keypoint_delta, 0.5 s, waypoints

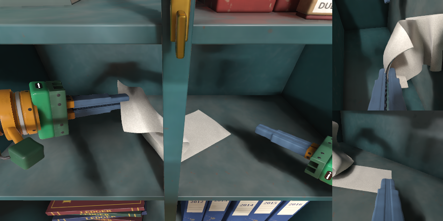R 220 270 275, -59 17 79, 80 -1 60, 0. L -88 189 274, 78 26 57, -21 97 -15, 3. Head 0 38. Camera 350, 0 61 79, 100 0 0

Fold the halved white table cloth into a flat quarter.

R500500500500500500500500500 L454503451494496509492505508
